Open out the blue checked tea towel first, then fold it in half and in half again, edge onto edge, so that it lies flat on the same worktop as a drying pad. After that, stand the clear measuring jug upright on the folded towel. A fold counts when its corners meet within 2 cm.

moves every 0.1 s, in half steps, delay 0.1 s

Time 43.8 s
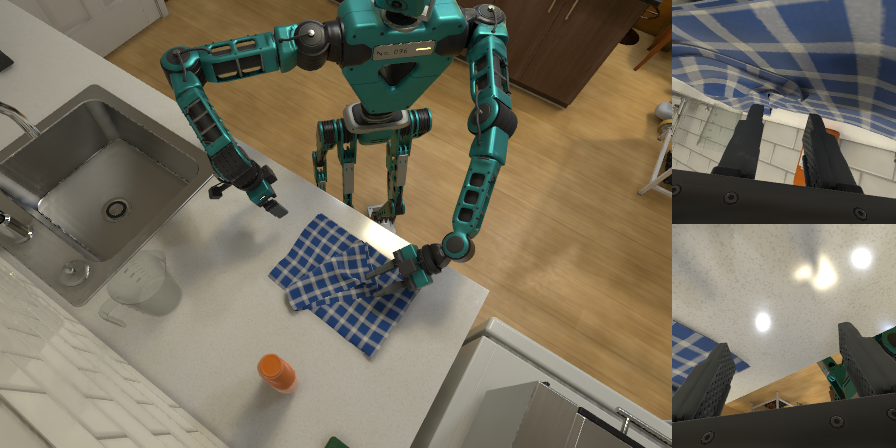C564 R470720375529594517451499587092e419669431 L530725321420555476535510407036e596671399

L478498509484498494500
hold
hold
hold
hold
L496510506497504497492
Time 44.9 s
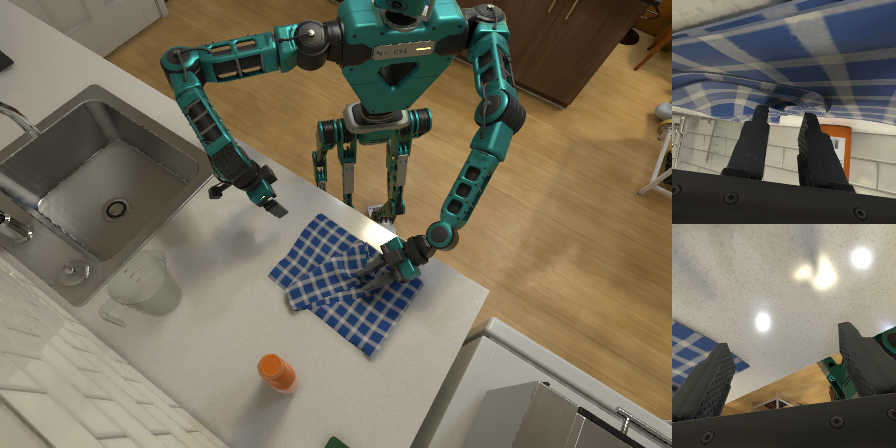C564 R470720375529594517451499587092e419669431 L525729324423556470534496406028e598665399

L500506500
hold
hold
L500500500
hold
L500502500505498502500
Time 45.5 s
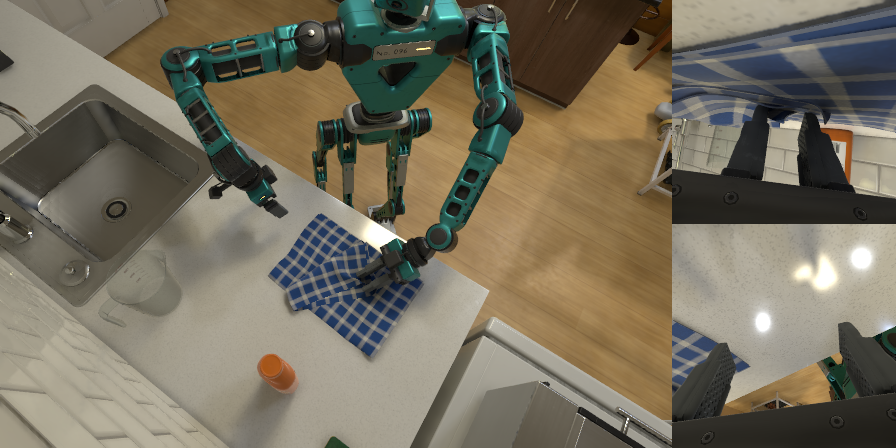C564 R470720375529594517451499587092e419669431 L525730324423556470534496406028e597667399

L500502500509498505500
hold
L500502500503500501500
hold
hold
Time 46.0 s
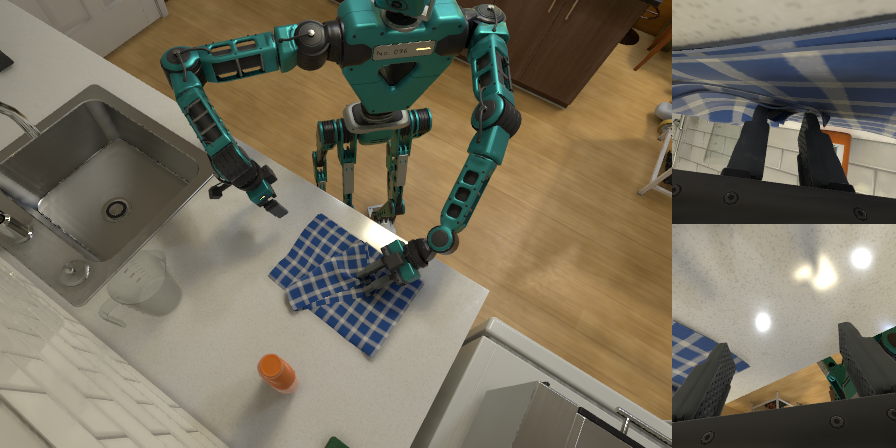C564 R470720375529594517451499587092e419669431 L525731324422555472535501406028e597668399

L500500500500500500490
L497502499500500500490
L497502499500500500490
L498502501500500500490
L500502500500500500491
L499502498500500500491
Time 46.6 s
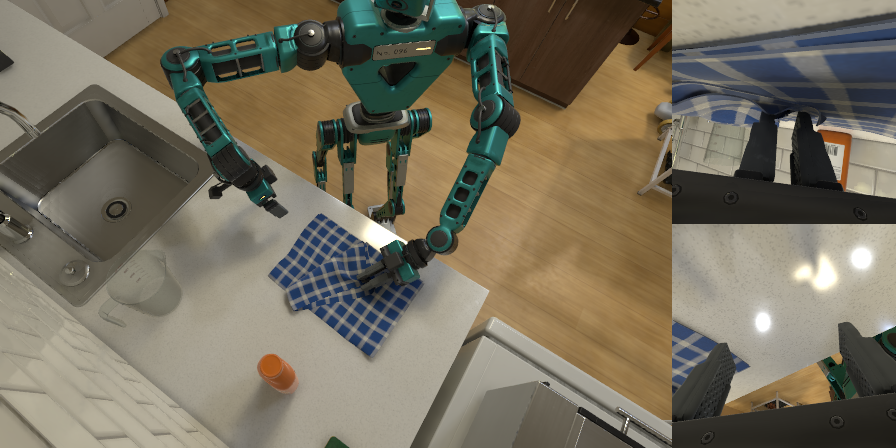C564 R470720375529594517451499587092e419669431 L525731324422555472535501406013e596668399

L497504499501500497495
hold
L500502500500500500500
hold
hold
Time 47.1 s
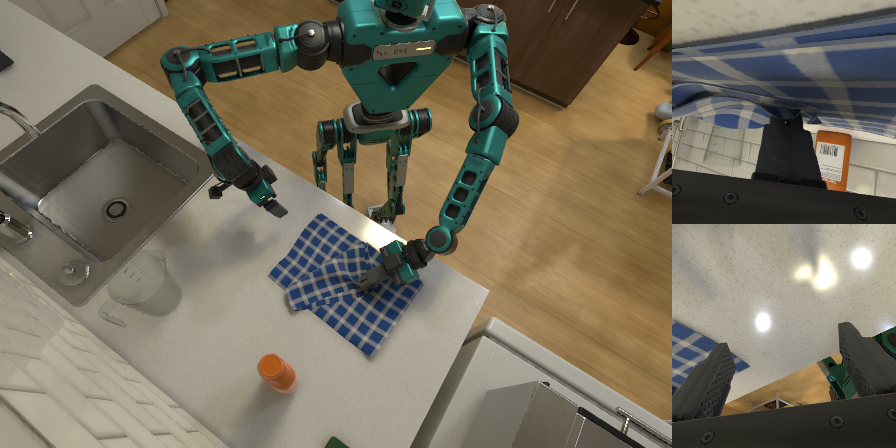C564 R470720375529594517451499587092e419669431 L525731323422556472534501406002e596669399

L497504499
hold
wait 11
L497504499
hold
L498504501
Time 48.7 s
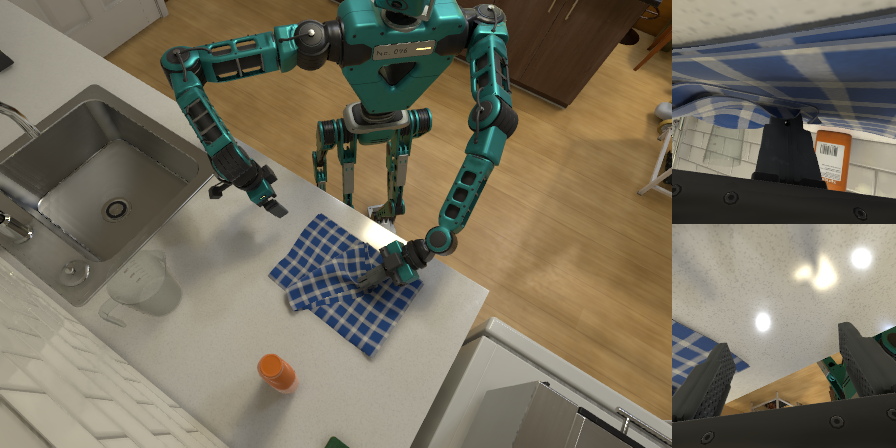C564 R470720376529594517451499587092e419669431 L524731323422556472535501406002e595669399

hold
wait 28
R504500498502498499460 L499498503500490500500
R510500498502494499460 L502488506498480501500
R514498498501492497460 L505478507499472503500
R517498499501492497460 L508468510497468503500
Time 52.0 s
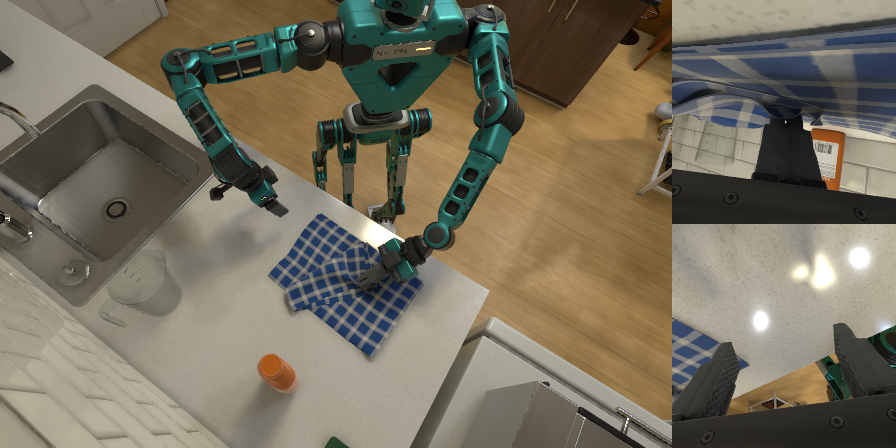C564 R471720375529594518449499586080e419670429 L525730324424555466542501409002e599665399

R518498497501492497465 L512466512496466502500
R520498496501490497500 L516468513498464501500
R523500497501488497500 L521470513500464500500e552496506
R523500497501488497500 L528468514500464500500e554510505
R523500497501490497500 L533468516502464499500e546508507
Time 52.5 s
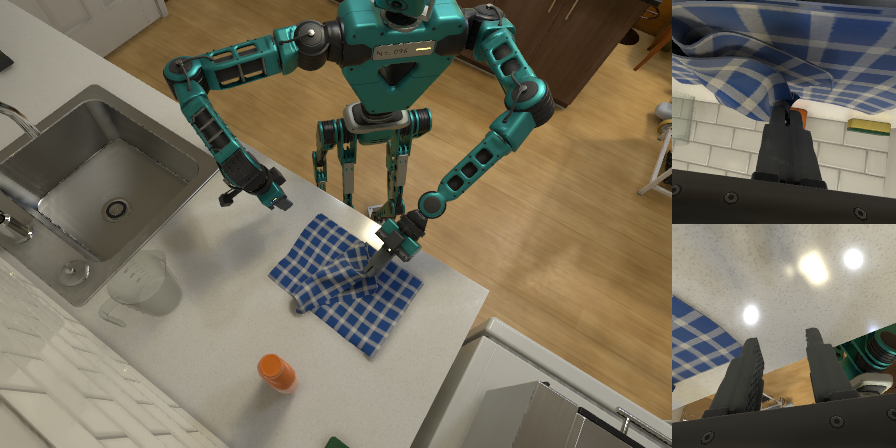C564 R476720375530593522442499581035e421672425 L528721327439553441569500428002e612657400

R523502497501490497500 L531466513500464500500
R523502497501488497500 L531468511500464500500
R523502497501488497500 L534464508500466500500
R524504496502488499500 L543454504504476498500
R529504497502486499500 L552444500507486497500
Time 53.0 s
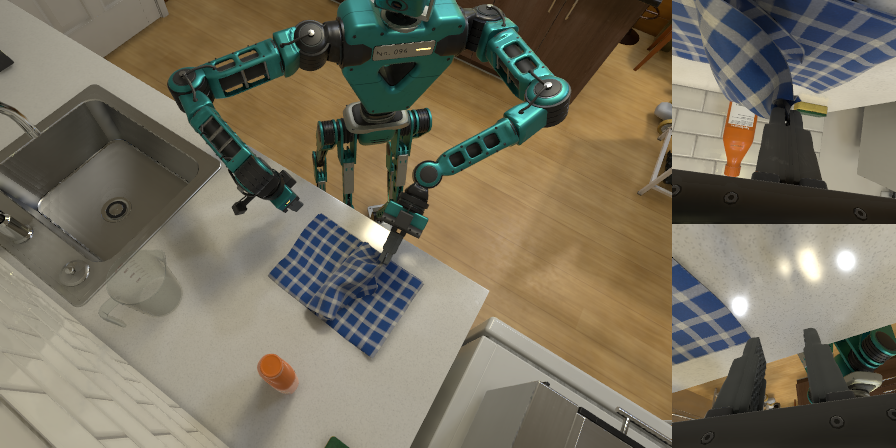C564 R483720374529592526433500574036e424674419 L537711331462553425589500455002e621656402

R529506497502486499500 L558436493508494494500
R528508495501488497500e517504473 L561434485510500493500
R528508495501488497500 L561432481511500495500
R528506495502486499500 L561432481511500495500
R526506495502486499500 L561432481513502495500
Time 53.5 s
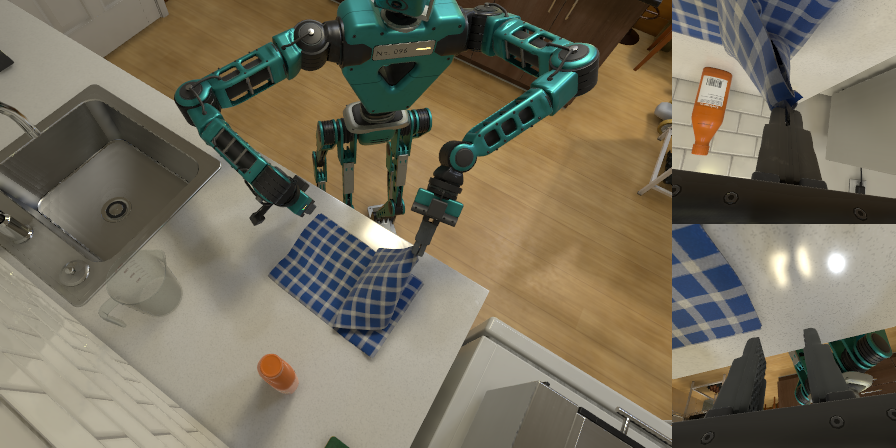C564 R491722372527591531424500565036e429676411 L553694328469561427592500461002e628640409

R526506495500488500500 L559434481511502495500
R523506497499490498500 L548444486509502496500
R519504499501492497500 L539458490507500497500
L521476493504500498500
R502502499
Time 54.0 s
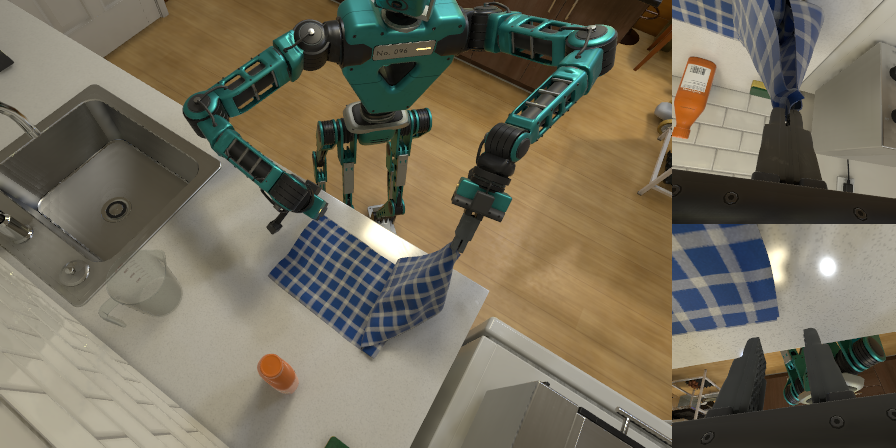C564 R497723371524591535418500557036e433679405 L567679324470569434591500459002e634635415

R499500498500500500500
R500500500
hold
hold
hold
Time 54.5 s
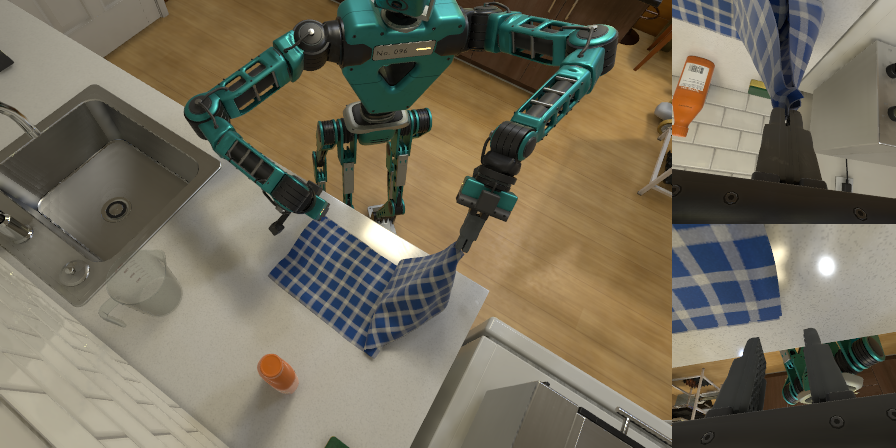C564 R498724371524590536417500556036e434679405 L569677324471569434591500459002e634635415

hold
R500502500
R500512500500504500500
R500524500498508501500
R500530500498508501500
R502530499500508500500
R500526500
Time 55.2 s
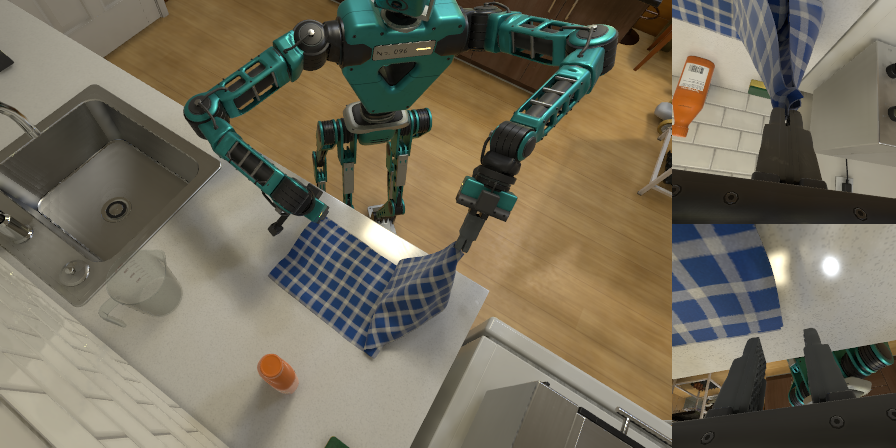C564 R498728371525591534420500559036e433680406 L569677324471569434591500459002e634635415

R500518500
R500514500
R500510500
hold
R500502500
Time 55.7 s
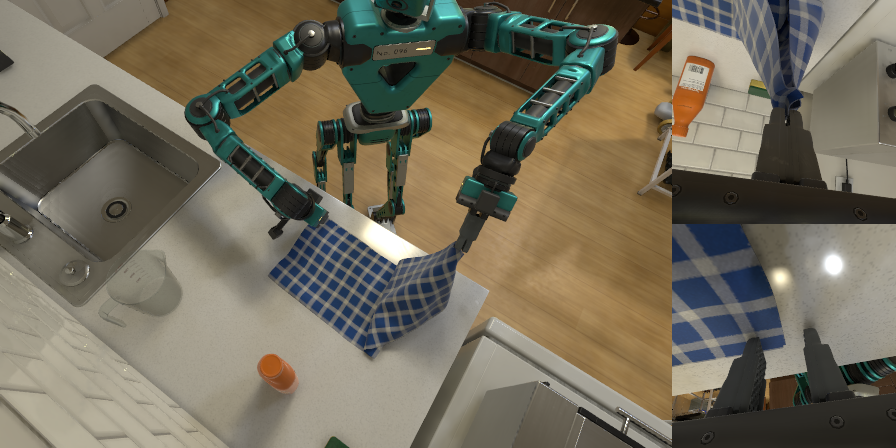C564 R498733371526591534421500561035e433682406 L569677324471569434591500459002e634635415

hold
hold
R500502500500500500464
hold
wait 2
R498500501501500502500
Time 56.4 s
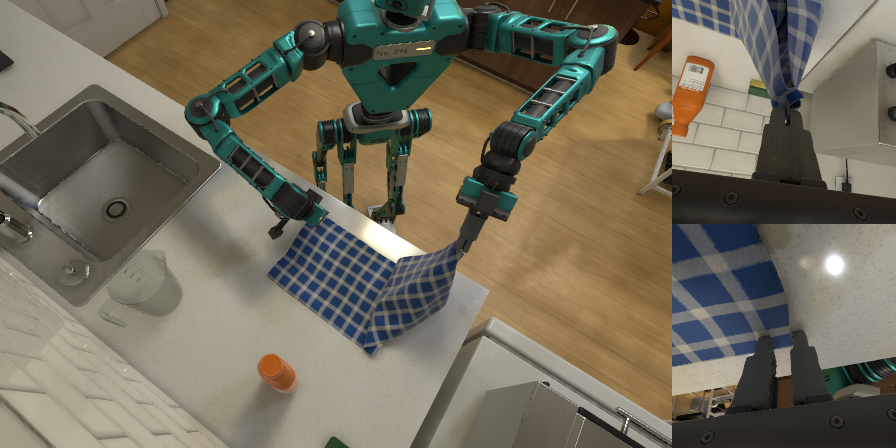C564 R498733371526591533421500561013e433682407 L569677324471569434591500459002e634635415

hold
hold
hold
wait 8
R485490500493500505500 L502494499
R470478500485498511500 L502488499498500501500
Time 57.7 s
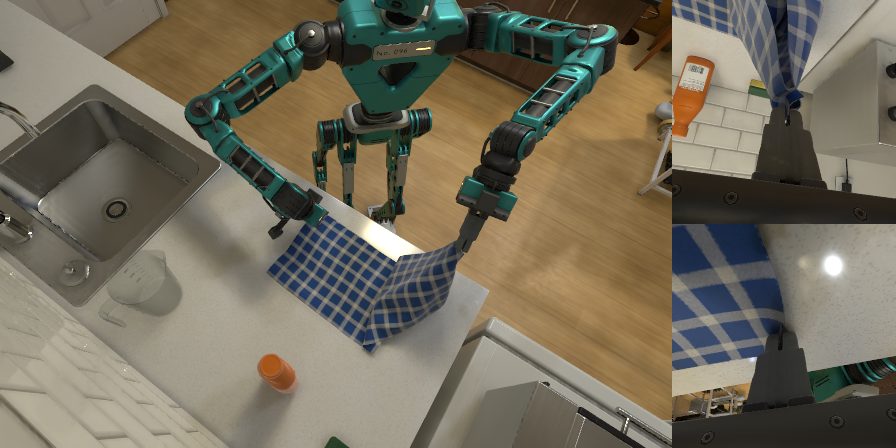C564 R498733371526591533421500561002e433682406 L569677324471569434591500459002e634635415

R455466502478498516500 L503480501494500502500
R447458503474496520500 L503476501493500503500
R444454502472496521500 L503476501494500502500
R442454501474498520500 L503476501494500502500
R436446503477498518500 L503472501493500503500
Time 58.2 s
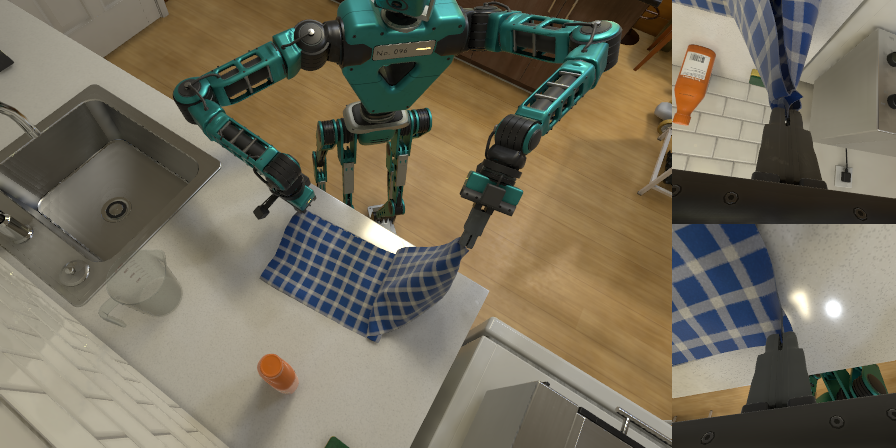C564 R485723372511599513419501559002e426675415 L569672324469566432591500459002e636633416

R431436505480498515500 L503466501491500504500
R427432507482498514500 L503462501491500504500
R424432506484498513500 L503462501493500503500
R426430505483498511500 L503464501493500503500
R426430505483498511500 L504462498493502503500
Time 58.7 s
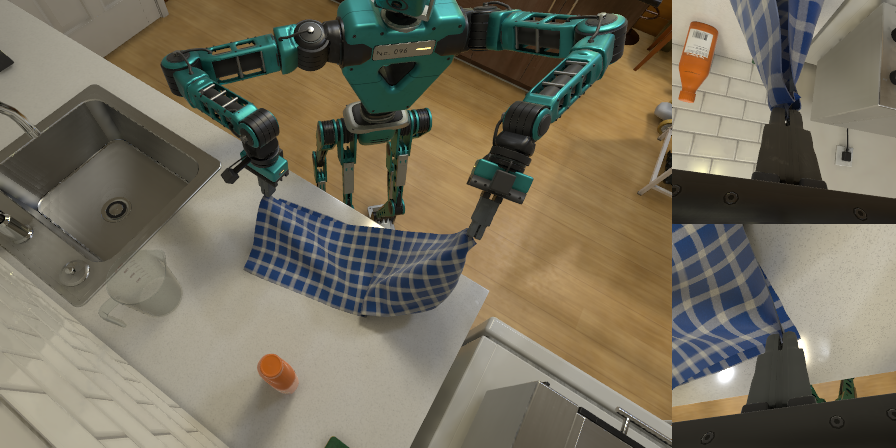C564 R466706373496600494418500558002e419668429 L570662324467560427591500459002e638631419

R426430505484498513500 L504460500491502504500
R426428505484498513500 L504462500492500506500
R431424505482498514500 L503460501493500505500
R438424502481498512500 L503458501493500503500
R457434501487500510500 L503464501493500503500
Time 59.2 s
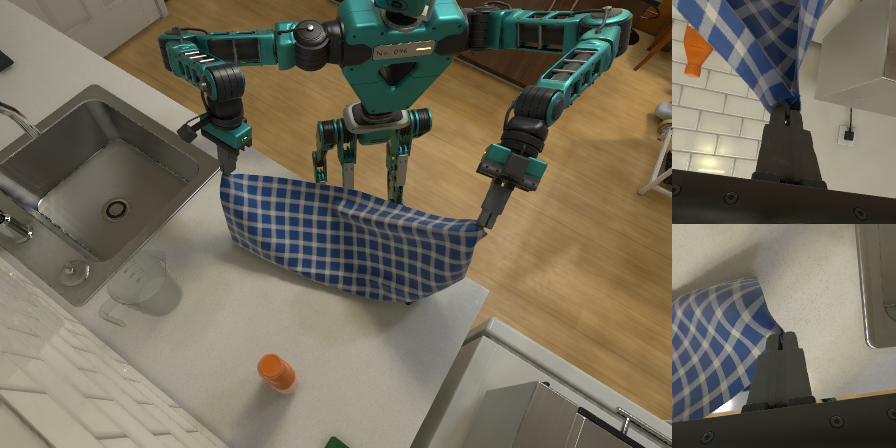C564 R445685374485596477417500556002e416664442 L571652324464553423591500458002e640630421

R471448499490500508500 L502474499493500503500
R479454496490500508500 L502478499493500503500
R481456497490500507500e503496497 L501476502494500502500
R486458497490500507500e501484502 L503476501494500502500e502496504
R490460496492500506500e502478504 L502478499494500502500e499490509
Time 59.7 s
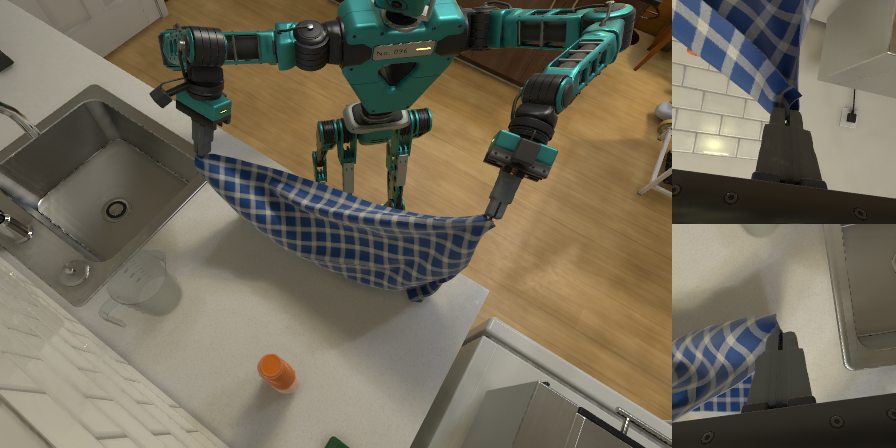C564 R437670374478591466417500556002e416664442 L572644325463547420591500458002e641628423

R491460495492500506500e503478501 L502480499494500502500e499490507
R492460497492500506500e502476506 L501480502494500502500
R490454498490500507500e503468512 L501478502494498502500
R487434495486500508500e508436534 L503466501493498503500
R484414492482500510500e518402558 L504454500489500505500
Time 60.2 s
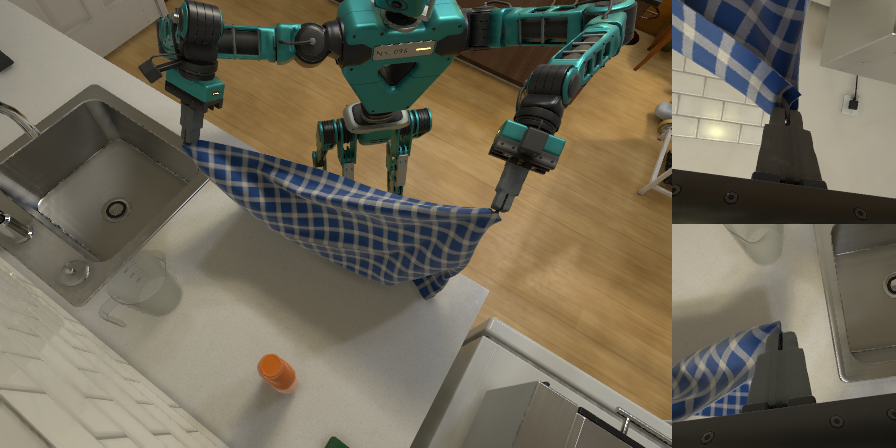C564 R434658373472587459417500556002e417657443 L572638325463542417591500459002e641626425

R485402491481500512500e527398560 L505450502487500505500
R486398493479500513500e530422540 L506450504488500507500
R484400492479500513500e525444522 L505450502490498507500
R481404491481500512500e523454514 L503450501489498505500
R482418494482500510500 L501458502489500505500
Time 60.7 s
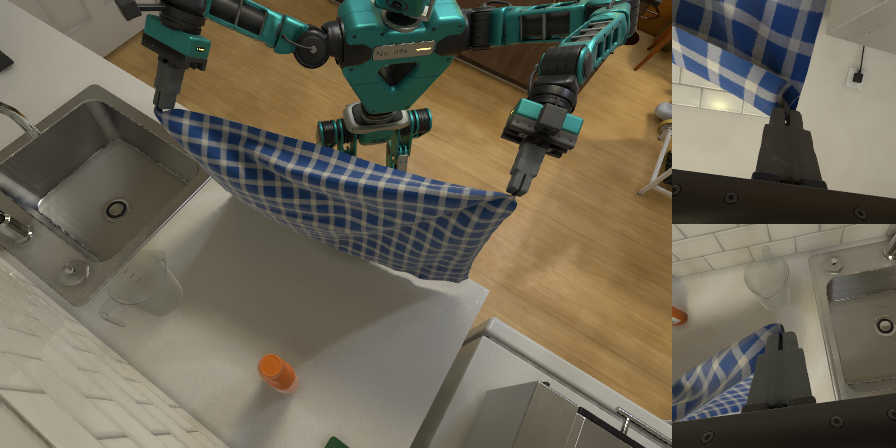C564 R430632371463575445417500556002e423634455 L573624325461531413591500459002e642624427

R490438496486500508500 L504470500491500504500
R494466496 L502482499
R497490499 L500492500
R498500501498500501500
L500500500
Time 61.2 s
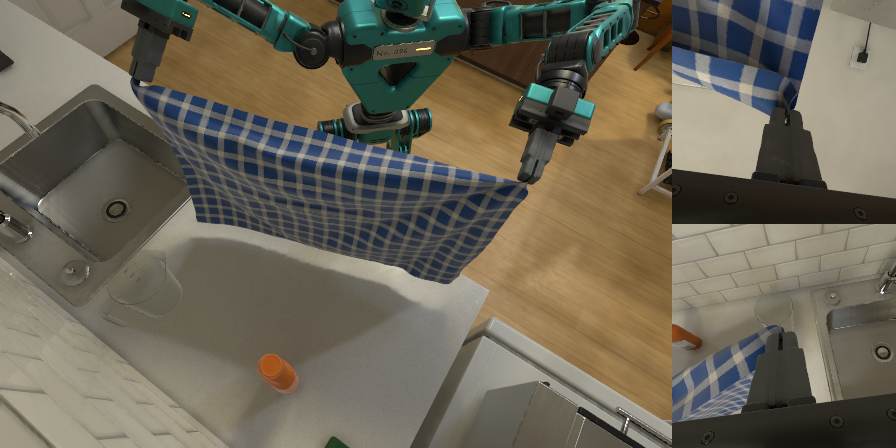C564 R427618370459567438417500555002e427628456 L574617325461524411591500459002e642623428

R500500500
hold
hold
hold
hold
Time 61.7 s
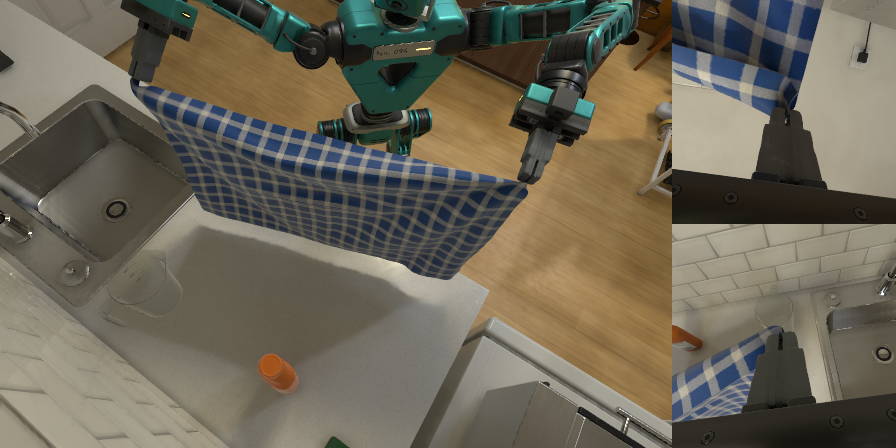C564 R427618370459567438417500555002e427628456 L574617325461524411591500459002e642623428

hold
hold
hold
hold
hold
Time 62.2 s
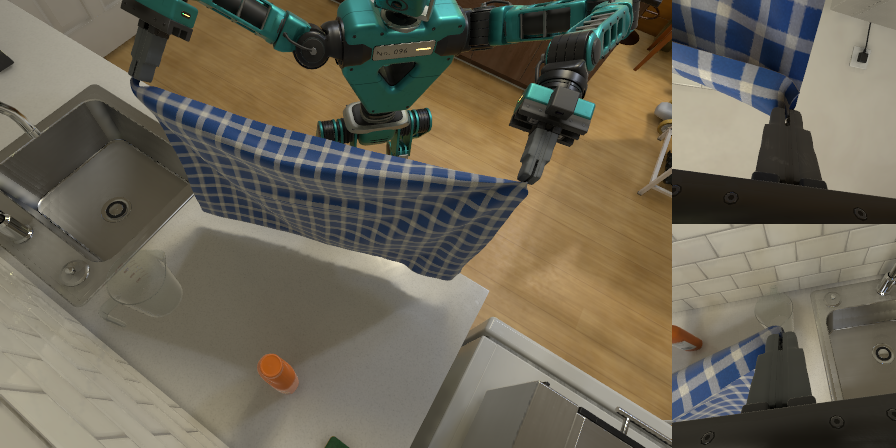C564 R427618370459567438417500555002e427628456 L574617325461524411591500459002e642623428

hold
hold
hold
hold
hold
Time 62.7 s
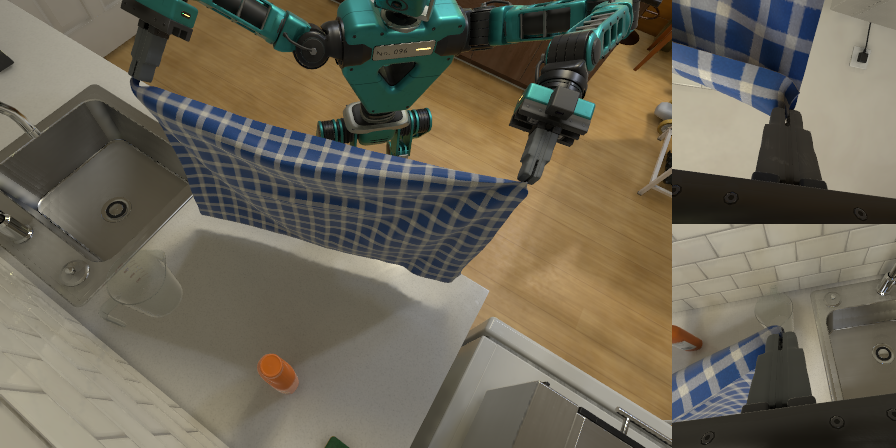C564 R427618370459567438417500555002e427628456 L574617325461524411591500459002e642623428

hold
hold
hold
hold
hold
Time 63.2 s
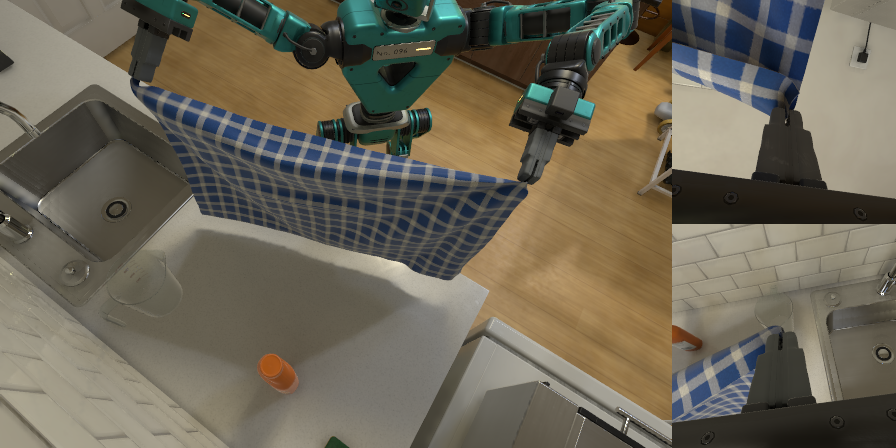C564 R427618370459567438417500555002e427628456 L574617325461524411591500459002e642623428

hold
hold
hold
hold
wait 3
R512502486 L511502480496498502500
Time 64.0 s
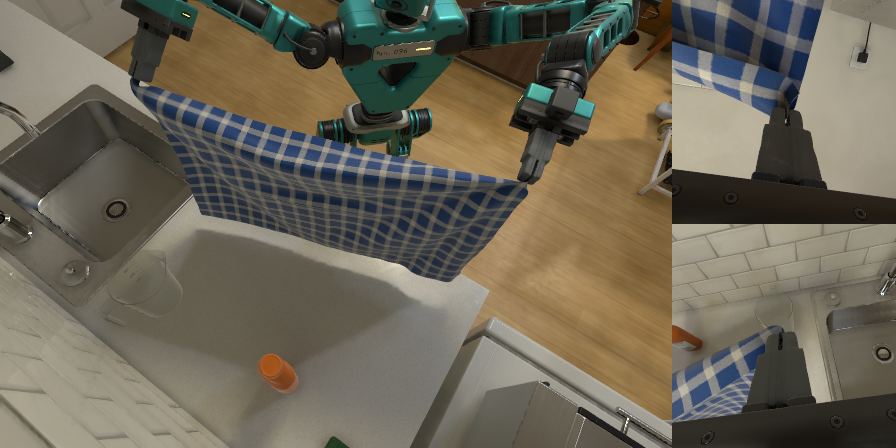C564 R427618370459567438417500555002e427628456 L574617325461524411591500459002e642623428

R519504468499502503500 L516504456494498502500
R498502438495502504500 L497506436491500504500
R466500414493500505500 L469502426489500505500
R449502404492500506500 L453502424489498505500
R449502404491500504500 L453500424487498505500
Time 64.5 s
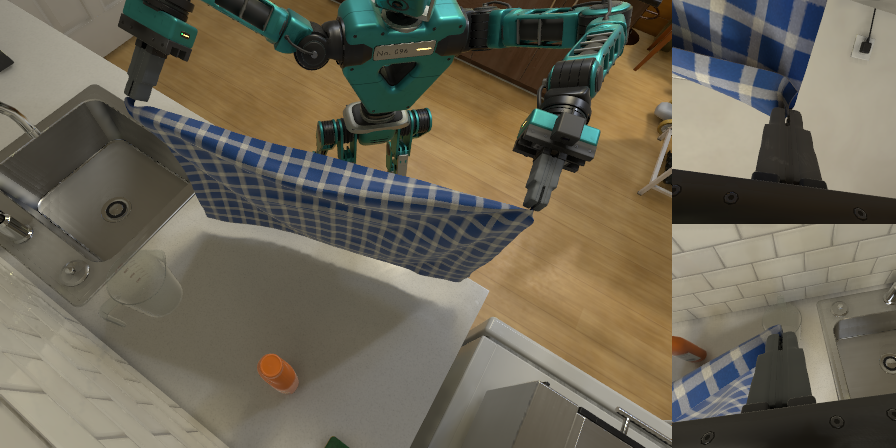C564 R426618357457564437417499556002e429624450 L573618313460518410592500460002e635627420

R451498405490500507500 L457500425487498505500
R458502416492500506500 L461504434491498504500
R485532474501500497500 L487530484502498499500
R516560537513500490500 L521560539515500494500
R537568571519500488500 L545568570520500491500
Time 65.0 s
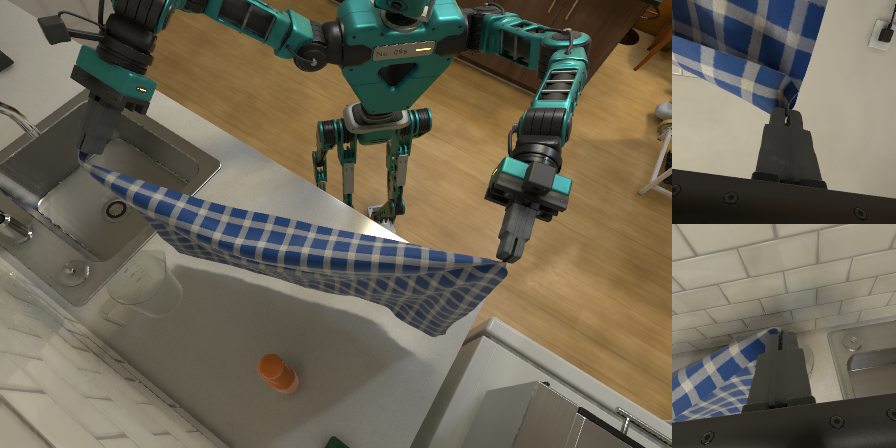C564 R416623336455561435417500556001e432622438 L562622297461511409592500461002e620633410

R540574574521500487500 L543572571522500491500e574482542
R536582570522500484500 L537580567526502489500e565488542
R534580570522500484500 L535578568526502489500
R537578573523500484500 L534574566524502490500
R537580571523500484500e478548520 L527570560522502491500
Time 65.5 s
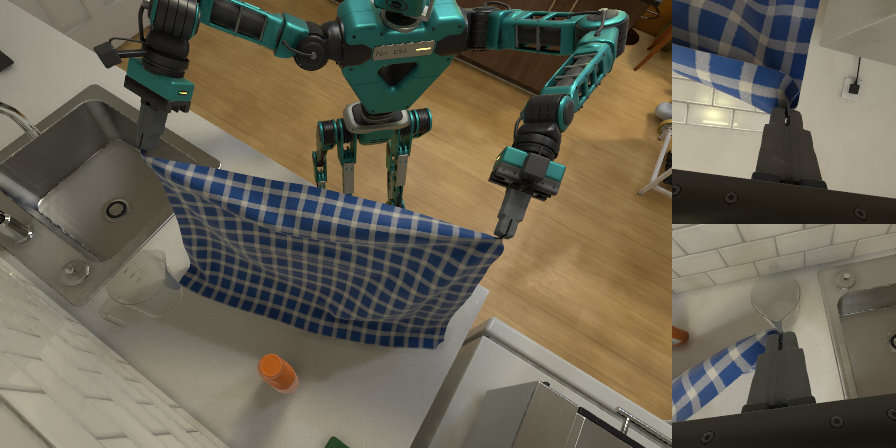C564 R425643356464577447417500556001e423635447 L573642316463533414592500460002e640630421

R533584568526500485500e486530530 L515564550522504491500
R532584571528500484500e496510541 L510560544519504490500
R532584571527500482500e499502550 L509558542519504490500
R532582571526500480500e500506546 L509556542520504491500
R533582568527500482500 L506556541518502492500
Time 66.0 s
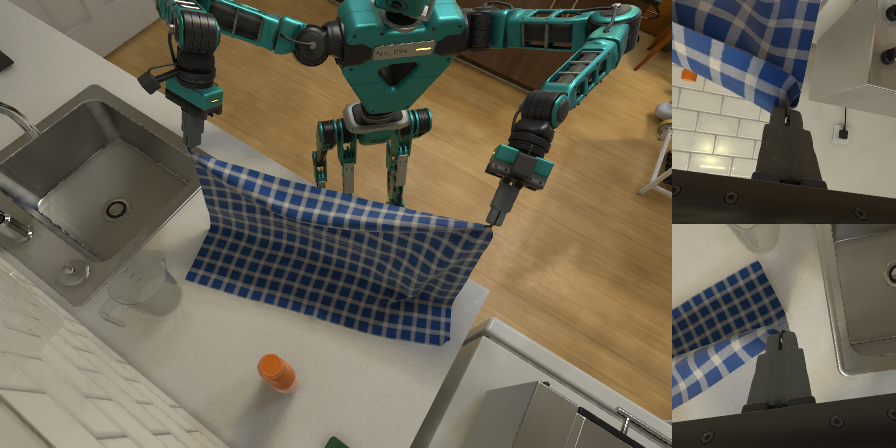C564 R434664373476590465417499556001e420642456 L578658328464551422591499458002e648631426

R533582568525500483500 L506556539518502492500
R533580568525500483500 L503548533517504493500
R533578568525500483500 L500538526512502493500
R535578568524500485500 L498528516
R535578568522500486500 L496518510502500499500
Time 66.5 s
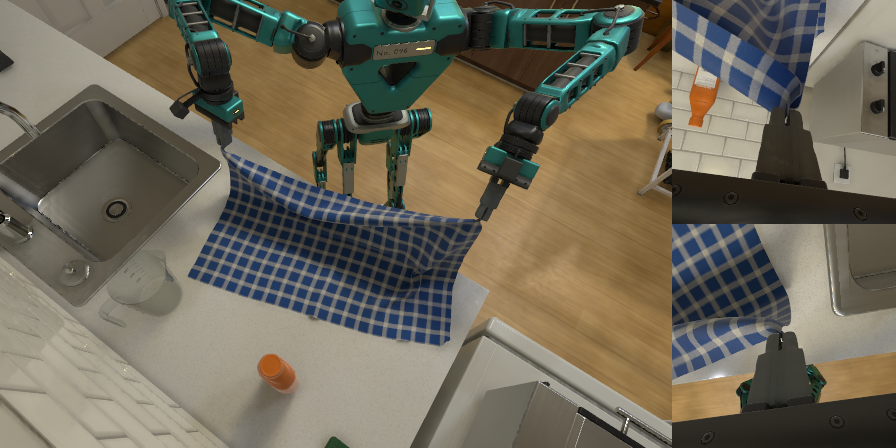C564 R444689394493599490417500556001e421644468 L579673339467566433589500455002e650633428

R535576568520500485500 L496512506
R535576568520500485500 L493512505
R535576568521500487500 L493512503
R534574566521500487500 L493510503
R530562555519500488500 L495508504
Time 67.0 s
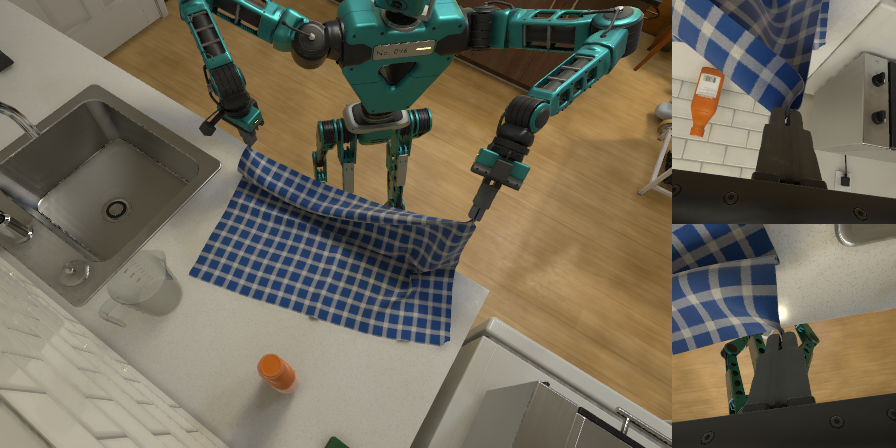C564 R454711413507599510417500556001e423643475 L578677341467567433589500455002e650633427

R522546543513500490500 L497508503
R512524523507500495500
R503506507
hold
hold
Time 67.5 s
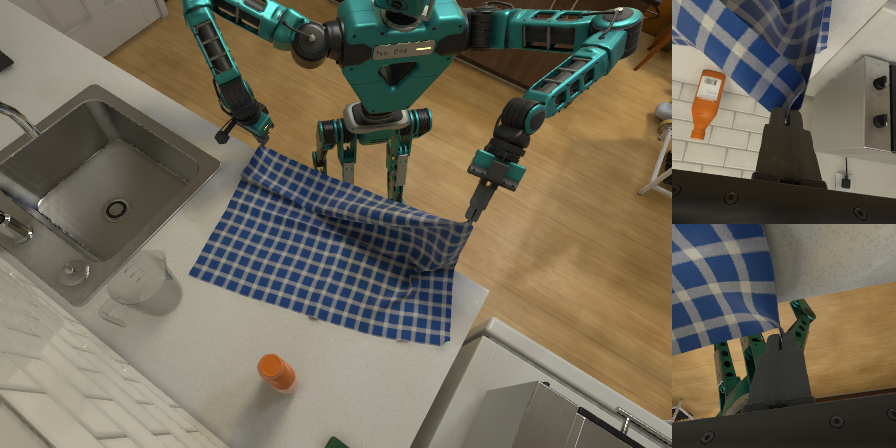C564 R459721423514597520417500556001e423642474 L577679342467567433589500455002e650633427

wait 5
R501512497502500499500
R500526494504500498500 L498500501
R499536492505500496500
R500542494507500495500
R501538493505500496500
